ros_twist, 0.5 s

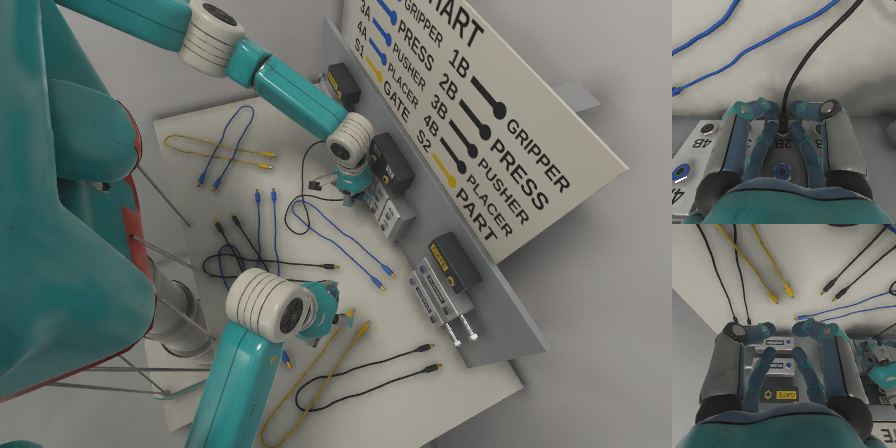R 329 -221 177, 43 -1 -90, 63 72 30, 30, tips 0 -22 123, 22 0 123, 0 21 123, -22 0 123. L 511 36 79, 18 -1 -98, -69 71 -13, 23, tips 0 18 122, 16 0 122, 0 -18 122, -18 0 122. Base. Camera 237 -331 764, 26 40 -88, 91 -40 9

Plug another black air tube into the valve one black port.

right_twist: {linear: {x: 0.000, y: 0.000, z: 0.000}, angular: {x: 0.00, y: 0.00, z: 0.00}}
right_gripper: {position: 0.030}
right_thumb: {thumb_x: 0.000, thumb_y: 0.000, thumb_z: 0.000}
right_index: {index_x: 0.000, index_y: 0.000, index_z: 0.000}
right_middle: {middle_x: 0.000, middle_y: 0.000, middle_z: 0.000}
right_ring: {ring_x: 0.000, ring_y: 0.000, ring_z: 0.000}
left_twist: {linear: {x: -0.052, y: -0.033, z: 0.075}, angular: {x: 0.00, y: 0.05, z: -0.13}}
left_gripper: {position: 0.030}
left_thumb: {thumb_x: 0.000, thumb_y: -0.003, thumb_z: 0.000}
left_index: {index_x: 0.000, index_y: 0.000, index_z: 0.000}
left_middle: {middle_x: 0.000, middle_y: 0.002, middle_z: 0.000}
left_ring: {ring_x: 0.000, ring_y: 0.000, ring_z: 0.000}
cmd_vel: {linear: {x: 0.000, y: 0.000}, angular: {z: 0.000}}
